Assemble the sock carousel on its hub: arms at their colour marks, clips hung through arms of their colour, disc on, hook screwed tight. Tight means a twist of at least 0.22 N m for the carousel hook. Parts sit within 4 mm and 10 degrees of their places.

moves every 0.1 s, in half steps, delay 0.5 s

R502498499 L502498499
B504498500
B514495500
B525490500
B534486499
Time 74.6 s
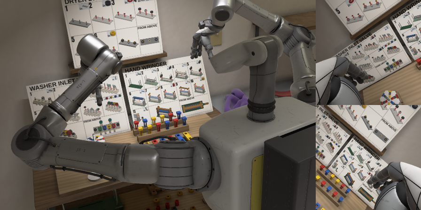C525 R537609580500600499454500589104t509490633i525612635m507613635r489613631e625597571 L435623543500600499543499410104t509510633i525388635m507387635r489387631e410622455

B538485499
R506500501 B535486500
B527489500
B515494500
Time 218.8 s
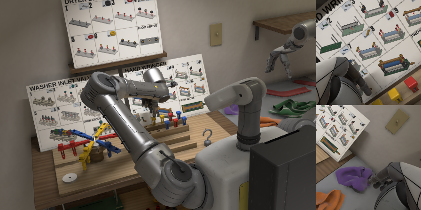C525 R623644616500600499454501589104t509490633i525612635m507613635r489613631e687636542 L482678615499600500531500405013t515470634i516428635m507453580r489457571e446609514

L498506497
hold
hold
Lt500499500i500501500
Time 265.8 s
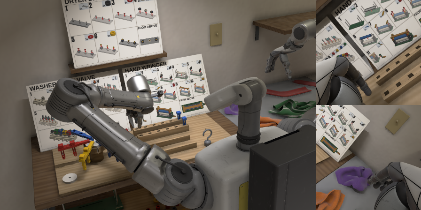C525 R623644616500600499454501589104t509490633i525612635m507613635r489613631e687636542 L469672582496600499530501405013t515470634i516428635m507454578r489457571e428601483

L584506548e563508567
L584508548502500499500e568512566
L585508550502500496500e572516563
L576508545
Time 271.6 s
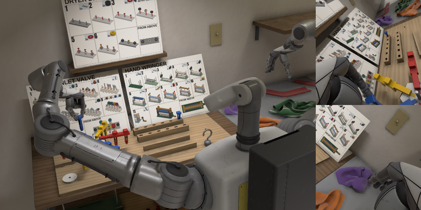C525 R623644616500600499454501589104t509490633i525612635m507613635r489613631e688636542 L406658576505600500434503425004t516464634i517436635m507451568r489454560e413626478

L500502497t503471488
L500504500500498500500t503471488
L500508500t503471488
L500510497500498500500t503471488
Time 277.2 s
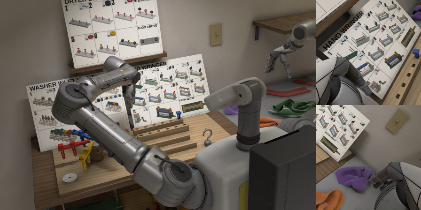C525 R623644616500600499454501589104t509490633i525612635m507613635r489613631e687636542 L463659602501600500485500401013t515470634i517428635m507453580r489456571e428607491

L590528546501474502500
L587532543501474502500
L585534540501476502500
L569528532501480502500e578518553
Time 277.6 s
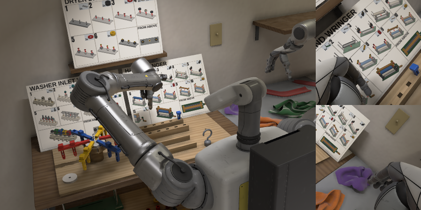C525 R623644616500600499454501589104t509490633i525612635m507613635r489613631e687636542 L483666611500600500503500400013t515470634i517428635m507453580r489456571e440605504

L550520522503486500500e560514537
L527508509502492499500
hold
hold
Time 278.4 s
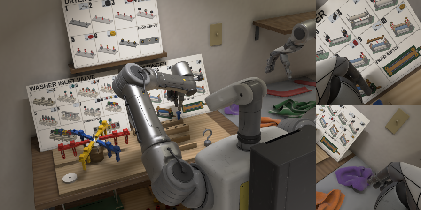C525 R623644616500600499454501589104t509490633i525612635m507613635r489613631e687636542 L511677625500600499531499405013t515470634i517428635m507453580r489456571e470608527

L498522497
L498512497
L500506497
hold
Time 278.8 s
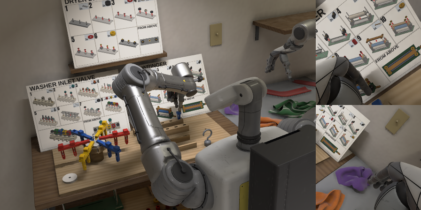C525 R623644616500600499454501589104t509490633i525612635m507613635r489613631e687636542 L511680625500600499531499405013t515470634i517428635m507453580r489456571e470609528

hold
Li499499501
Lt501497501i500503501
Li500504500
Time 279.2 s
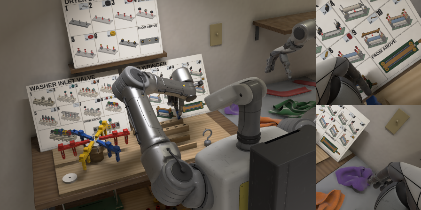C525 R623644616500600499454501589104t509490633i525612635m507613635r489613631e687636542 L511684625500600499531499405013t515470634i517428635m507453580r489456571e469612529

Lt501496500i501507499
Lt501495500i500506500
Lt501495500
Lt500499500i500501500
Lt501489496i502512496m500500499r500500499
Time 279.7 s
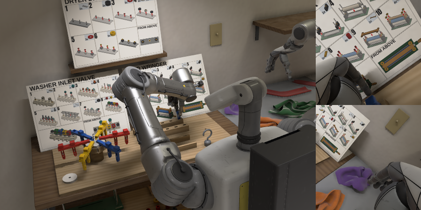C525 R623644616500600499454501589104t509490633i525612635m507613635r489613631e687636542 L511684625500600499531499405011t515469634i516429636m507453580r489456571e469612529

Lt502477491i504523490m500500496r500500497
Lt503470487i505529486r500500497
L499494496t503471488m500500497r500500497
L499474496t503470488i505529487m500500497r500500497
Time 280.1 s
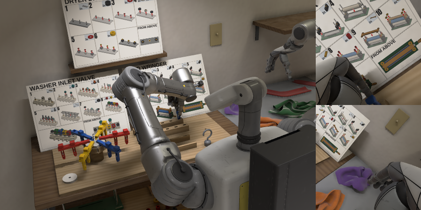C525 R623644616500600499454501589104t509490633i525612635m507613635r489613631e687636542 L512684625500600499531499405006t516465635i516434636m507453580r489456571e469612529

L499448498t503470487m500500497r500500497e512478493
L499418498t503470487m500500497r500500497
L495402494500502500500t503470487m500500497r500499497
L462422481500510500500t503471487m500500497r500499497
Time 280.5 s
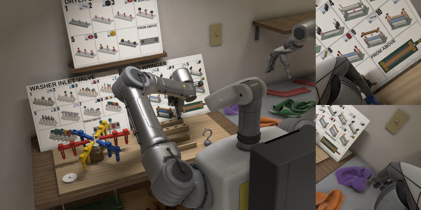C525 R623644616500600499454501589104t509490633i525612635m507613635r489613631e687636542 L511684625500600499531499405003t516463634i518436635m507453576r489456568e469612529

L424450468501520502500t503471488m500500497e434482455
L401472461500526500500t503471488m500499497r500499498e414492446
L398476458500526497500t503471488i504529486e410502444
L397480456500526497500t503471488r500498499e410510441
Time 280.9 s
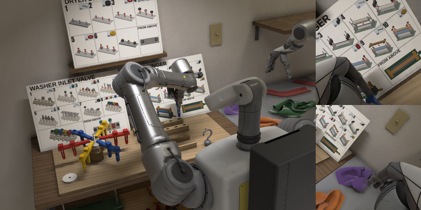C525 R623644616500600499454501589104t509490633i525612635m507613635r489613631e687636542 L511672625500600499530499405003t516463634i518435635m507453572r489456564e471607527

L395480458500526500500t503471488e417516440
L395482460500528500500t503471488i504529486e426522444
L395486460499528498500t504471488e432526446
L398486461500526497500t503471488e440528450
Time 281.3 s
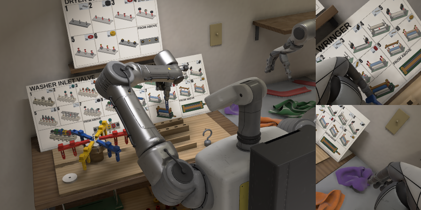C525 R623644616500600499454501589104t509490633i525612635m507613635r489613631e687636542 L495662619500600500516500401003t516463634i518435635m507452568r489455561e458602517

L399486459500526497500t503471487e447530455
L398486461500526500500t504471487e452534459
L395488460500526500500t504471487e458536467
L395492458499528498500t504471487e464536470
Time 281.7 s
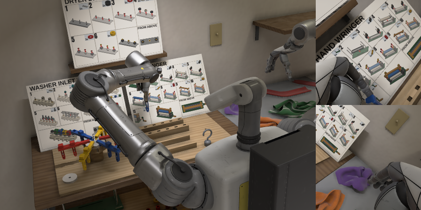C525 R623644616499600499454501589104t509490633i525612635m507613635r489613631e688636542 L473658611500600501496501400003t516463634i518436635m507452568r489453560e439605504

L397494456499528498500t503471488e469536476
L397496456500528500500t503471488e475536484
L397500456500526500500t503471488e481534492
L395500460499526498500t503471488e489532506
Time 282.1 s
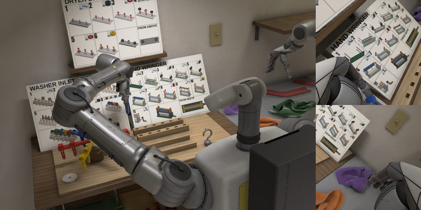C525 R623644616499600499454501589104t509490633i525612635m507613635r489613631e688636542 L451655604501600501476502403003t516463634i517436635m507452568r489453560e427611492

L393502464499528498500t503471488e499530521
L395510463499528498500t503471488
L402518463498526501500t503471488
L424520468498520501500t503471488
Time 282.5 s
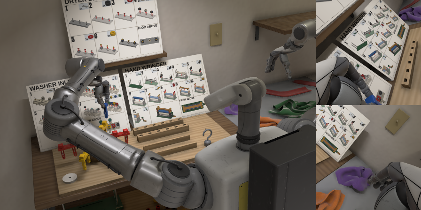C525 R623644616499600499454501589104t509490633i525612635m507613635r489613631e688636542 L429654595502600501457502410003t516463634i517436635m507452568r489453560e419618486

L450516478498514501500t503471488
L474508487t503471488
Lt503471488
Lt503471488
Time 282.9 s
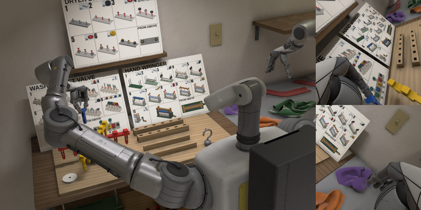C525 R623644616500600499454501589104t509490633i525612635m507613635r489613631e688636542 L406656587504600501440504420003t516463634i517436635m507452568r489453560e417625488

L503498498498500501500t503471488
Lt503471488
L500500497t503471488
L500504497t503471488
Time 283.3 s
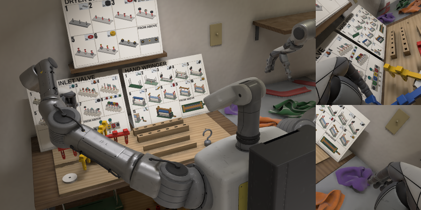C525 R623644616500600499454501589104t509490633i525612635m507613635r489613631e688636542 L397659584504600501433503426003t516463634i517436635m507452568r489453560e419629493

L503508498497498500500t503471488
L503508498t503471488
L502508496t503471488
L501510494t503471488
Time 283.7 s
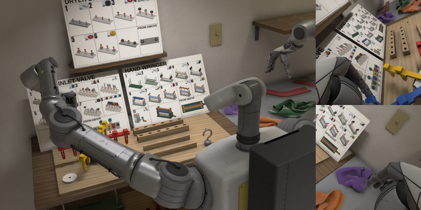C525 R623644616500600499454501589104t509490633i525612635m507613635r489613631e688636542 L397659584504600500433502426003t516463634i517436635m507452568r489453560e419629494

L499510496t503471488
L500510497t503471488
L502510499t503471488
L500506497t503471488
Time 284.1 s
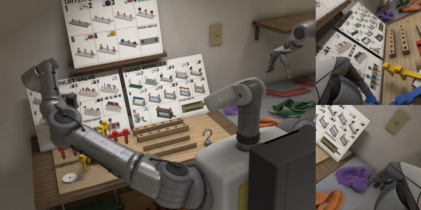C525 R623644616500600499454501589104t509490633i525612635m507613635r489613631e688636542 L397661584504600498434501425003t516463634i517436635m507452568r489453560e419629494

L500502497t503471488
Lt502471488
Lt502471488
L500502497t502471488
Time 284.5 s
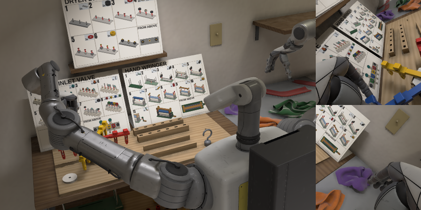C525 R623644616500600499454501589104t509490633i525612635m507613635r489613631e688636542 L397663584504600498434501425003t516463634i517436635m507452568r489453560e418630493

L502524499t502471488e500506500
L503546500t502471488
L503546498t502471488
L503534495t502471488i506529486
L502520496t502471488
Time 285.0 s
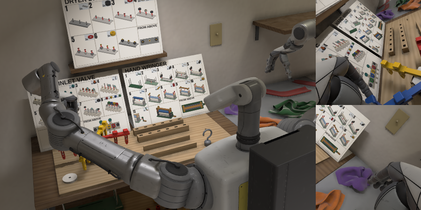C525 R623644616500600499454501589104t509490633i525612635m507613635r489613631e688636542 L397664584504600498434501425003t516463634i517436635m507452568r489453560e418631493

L501510494t501478492i504523491
Lt500492498i501508498
L500502497t500500499i500499500
L500500497t500501500
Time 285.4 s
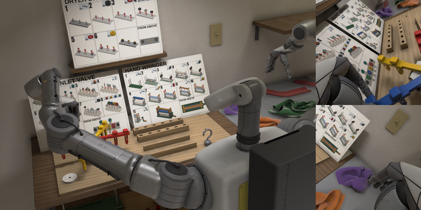C525 R623644616500600499454501589104t509490633i525612635m507613635r489613631e688636542 L398671584504600498434501425003t516463634i517436635m507452568r489453560e416633491

hold
Li500499500
Lt500502500i500497500
Lt499505500i499494500m500501503r500501503
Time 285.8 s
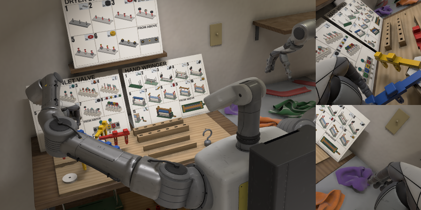C525 R623644616500600499454501589104t509490633i525612635m507613635r489613631e688636542 L398675584504600498434501425004t516464634i517435635m507452568r489453560e415635490

Lm500500505r500501506
Li500498500m500503506r500501506
L501496494m500501507r500501506
L501482479501498502500i500501500r500502504
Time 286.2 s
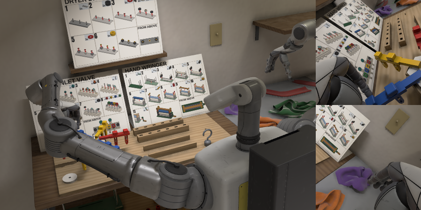C525 R623644616500600499454501589104t509490633i525612635m507613635r489613631e688636542 L398675584504600498434501425007t516466634i517433635m507452568r489453560e415635490

L501466456501496502500t500499500m499499504r500502504
L502458422501492502500
L504458398501488502500t500501500i500498500m500499502e474470383
L509466386500486500500t499505500i500495500e481470372
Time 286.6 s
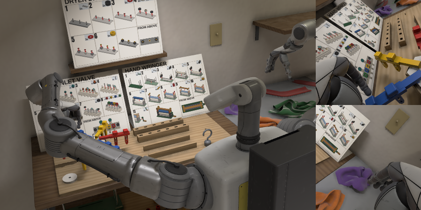C525 R623644616500600499454501589104t509490633i525612635m507613635r489613631e688636542 L398675584504600498434501425014t515471634i516428635m507453573r489454566e415635490

L514476385500486500500t499509500i500492500e490480373
L514496385500488500500t499510500i500490500e496492376
L511512387500488500500t498511500i499490500e504498379
L508534397500488500500t498511500i500490500
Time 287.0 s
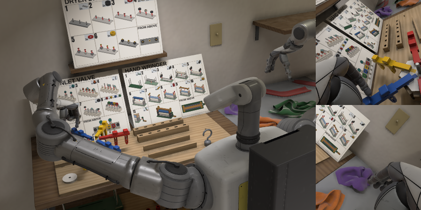C525 R623644616499600499454501589104t509490633i525612635m507613635r489613631e688636542 L398669575502600499436501423013t515470634i516428636m507454578r489457571e411632477

L505554412500490500500i500493500
L504578433499492498500
L504592453497494500500
L503580475
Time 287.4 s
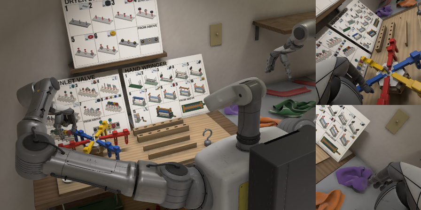C525 R623644616499600499454501589104t509490633i525612635m507613635r489613631e687636542 L400665551500600500444500417026t514479634i516419636m507453580r489457571e408627448

L502558486
L502530493
hold
hold
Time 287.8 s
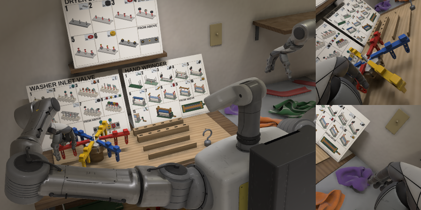C525 R623644616500600499454501589104t509490633i525612635m507613635r489613631e687636542 L401676533500600501451500413042t512489634i516409636m507453580r489457571e411629427

hold
hold
hold
hold
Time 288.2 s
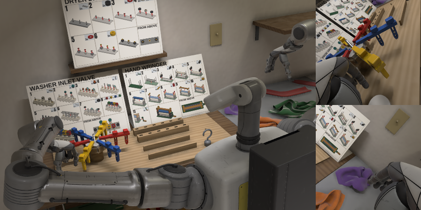C525 R623644616500600499454501589104t509490633i525612635m507613635r489613631e687636542 L402690529500600499452499412042t512489634i516409636m507453580r489457571e411631424

L500498500
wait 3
L500518497
L499534496503500500500
L499536496
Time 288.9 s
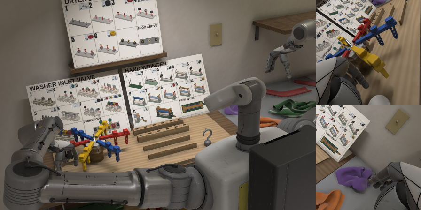C525 R623644616500600499454501589104t509490633i525612635m507613635r489613631e687636542 L402689529500600499452499412042t512489634i516409636m507453580r489457571e411631424

L499528496
L500520497
L499512498
hold
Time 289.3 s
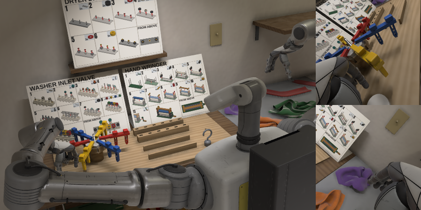C525 R623644616500600499454501589104t509490633i525612635m507613635r489613631e687636542 L402692529500600500452500412042t512489634i516409636m507453580r489457571e411631425

L500500497
hold
hold
Lt501496500i500503500
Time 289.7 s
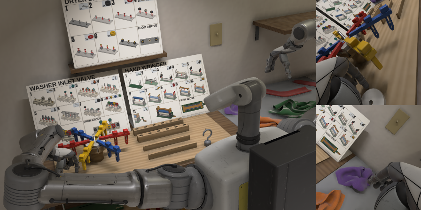C525 R623644616500600499454501589104t509490633i525612635m507613635r489613631e687636542 L401698529500600500452500412042t512489634i516409636m507453580r489457571e410633425

Lt501494500i500504500
Lt501496500i500504500
Li500505500
Li500505500
Li500505500
Li500505500
Li500505500
L498500497t500497500i500506500
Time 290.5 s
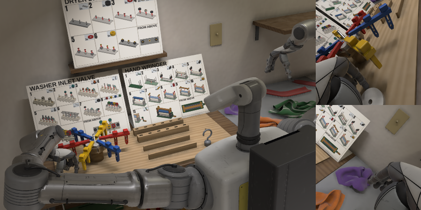C525 R623644616500600499454501589104t509490633i525612635m507613635r489613631e687636542 L401698529499600500452500412039t512488634i516413636m507453580r489457571e410633425

Li500507500
Lt500501500i501502500
Lt500497500i501506499r500500499
Lt500492499i501510498m500500497r500500497
Lt500488499i501513498
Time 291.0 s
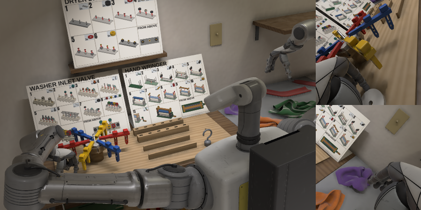C525 R623644616500600499454501589104t509490633i525612635m507613635r489613631e687636542 L401698529499600501452500412036t512487634i516417636m507453580r489457571e410633425

Lt501488499i501511498m500500497r500500497
Lt501487499i501512498m500500497r500500497
Lt501487499m500500497r500500497
L502500499t501487498m500500497r500500497
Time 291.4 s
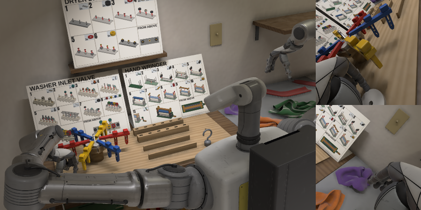C525 R623644616500600499454501589104t509490633i525612635m507613635r489613631e687636542 L401698529500600501452500412035t512486634i516419636m507453580r489457571e410633425

Lt501488498m500500497r500499497
Lt501488499m500500497r500499497
Lt501487499m500500497r500499497
Lt501487499m500500497r500499498
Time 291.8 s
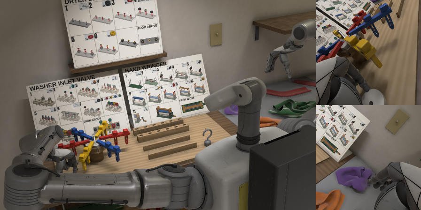C525 R623644616500600499454501589104t509490633i525612635m507613635r489613631e687636542 L401698529499600500452500412033t513486634i516420635m507453575r489457566e410633425

Lt501488499m500499497
Lt501488499r499498499
Lt501488499
L502496499t501488499
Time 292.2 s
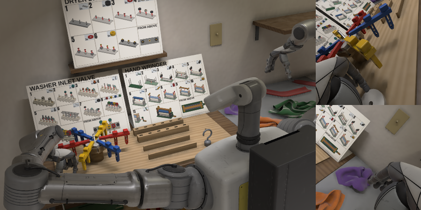C525 R623644616500600499454501589104t509490633i525612635m507613635r489613631e687636542 L401698529500600501452500412033t513486634i516420635m507453571r489456563e410633425

L503476498t501488499
L503450498t501487499
L502422503500498500500t501487499
L504406512500494500500t501487499e503480508
L513404526500488500500t501487499e502478516
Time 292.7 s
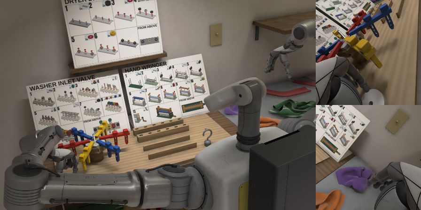C525 R623644616500600499454501589104t509490633i525612635m507613635r489613631e687636542 L401698529500600501452500412034t513486634i516420635m507452568r489454560e410633425

L522410538500484500500t501487499
L534424552500478500500t501487498
L542434566500472500500t501487498
L548450577502468499500t501488499
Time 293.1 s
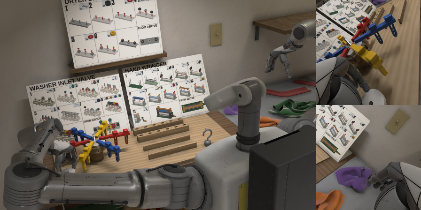C525 R623644616500600499454501589104t509490633i525612635m507613635r489613631e687636542 L401689529499600501453500412034t513486634i516420635m507452568r488453560e411631424

L552464579503466500500t501488499
L553484580503464500500t501488499
L553498578503466500500t501487499
L542514556503474500500t501487499e499492554
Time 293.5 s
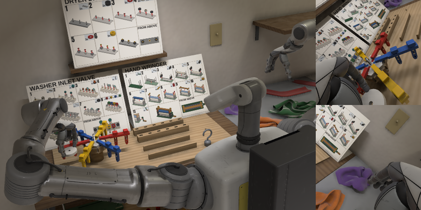C525 R623644616500600499454501589104t509490633i525612635m507613635r489613631e687636542 L406670537500600500464500407034t513485634i516420635m507452568r488453560e411627428

L526522533503484500500t501487499
L511516511t501488499
Lt501488499
Lt501487499
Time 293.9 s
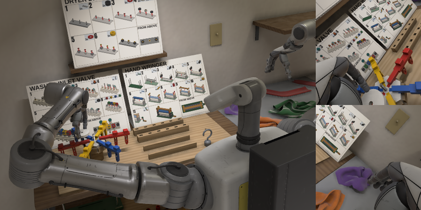C525 R623644616500600499454501589104t509490633i525612635m507613635r489613631e687636542 L416662554500600500488500401034t513486634i516420635m507452568r488453560e410624441

Lt501487499
Lt501487498
Lt501488498
L498500497t501488498
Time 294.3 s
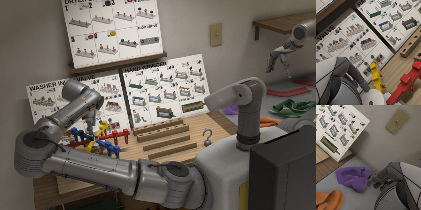C525 R623644616500600499454501589104t509490633i525612635m507613635r489613631e687636542 L423665563500600501502501400034t513485634i516420635m507452568r488453560e410624449

Lt501488499
Lt501487499
Lt501487499
Lt501487499
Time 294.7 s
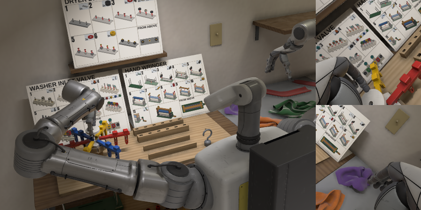C525 R623644616500600499454501589104t509490633i525612635m507613635r489613631e687636542 L423665563500600501501501400034t513485634i516420635m507452568r488453560e410624449

Lt501488499
L502502496498498501500t501488499
L502506496497498502500t501487499
L503508495497500502500t501487499
L503506495t501487499
L501504494t501488499
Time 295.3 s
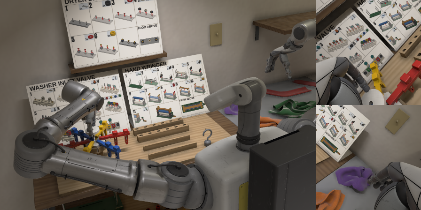C525 R623644616500600499454501589104t509490633i525612635m507613635r489613631e687636542 L423665563500600501501501400034t513485634i516420635m507452568r488453560e409624449

L499504496t501488499
L500504497t501487498
L500504497t501487498
L502506496t501488499
